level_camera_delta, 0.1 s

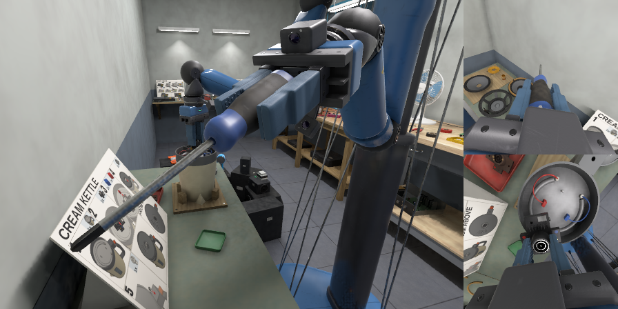R -123 250 814, 0 100 0, 55 0 84, 31. L 15 38 199, -63 31 -71, -75 0 67, 33. Base. Camera 507, 0 35 94, 100 -1 0

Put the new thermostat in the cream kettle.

R498499515500516500469 L500500500500500500467 B500500500
